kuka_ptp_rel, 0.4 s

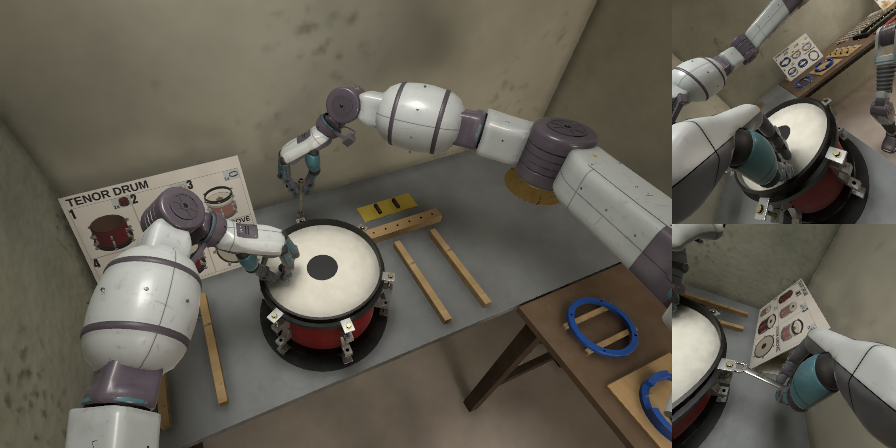R joints 102 41 -79 66 104 -58 -28, 905 -235 198, -6 9 -99, 68 73 3, 5, tips 20 45 153, 30 70 155, 6 71 154. L joints 96 26 -71 73 117 -84 -76, 735 -16 205, -8 -15 -99, 50 85 -17, 6, tips 21 -45 154, 30 -71 155, 6 -72 154. Torso joints 479. Base. Camera 323 218 877, 47 -47 -75, -71 -70 0

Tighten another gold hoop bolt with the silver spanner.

R: PTP_REL {A1 0.08, A2 -0.31, A3 -0.09, A4 -0.48, A5 0.18, A6 -0.93, A7 0.26}
R: GRIP(0.0)
L: PTP_REL {A1 0.01, A2 0.01, A3 0.00, A4 0.05, A5 -0.01, A6 0.02, A7 0.04}
L: GRIP(10.6)
